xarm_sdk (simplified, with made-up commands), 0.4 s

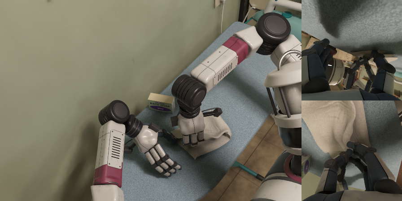R 542 -21 920, 0 0 -100, -80 60 0, 0, tips 0 -7 146, 23 -3 145, 0 10 149, -23 -4 145. L 559 53 909, -64 -30 -70, 59 -78 -21, 107, tips 0 62 146, 23 -63 147, 0 -63 147, -23 -63 147. Camera 191 434 1796, 49 -43 -76, -75 -65 -11
right.set_servo_cartesian([541.7, -20.5, 920.2, -179.9, -0.1, -126.7])
right.set_gripper_position(0)
right.move_thumb(0.0, -7.3, 145.7)
right.move_index(23.0, -2.7, 144.9)
right.move_middle(0.0, 10.3, 148.7)
right.move_ring(-23.0, -4.0, 144.6)
left.set_servo_cartesian([559.2, 53.5, 909.3, -163.7, 43.0, 48.3])
left.set_gripper_position(721)
left.move_thumb(0.0, 62.0, 146.0)
left.move_index(23.0, -62.6, 146.6)
left.move_middle(0.0, -62.7, 146.7)
left.move_ring(-23.0, -62.5, 146.8)

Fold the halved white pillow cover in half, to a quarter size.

right.set_servo_cartesian([542.2, -20.6, 920.1, -179.9, -0.1, -126.7])
right.move_thumb(0.0, 3.7, 140.3)
right.move_index(23.0, -3.2, 145.0)
right.move_middle(0.0, -0.3, 144.7)
right.move_ring(-23.0, -4.1, 144.5)
left.set_servo_cartesian([566.7, 49.9, 907.1, -162.8, 42.6, 49.0])
left.set_gripper_position(755)
left.move_thumb(0.0, 67.0, 143.9)
left.move_index(23.0, -62.9, 146.5)
left.move_middle(0.0, -63.1, 146.6)
left.move_ring(-23.0, -62.8, 146.7)
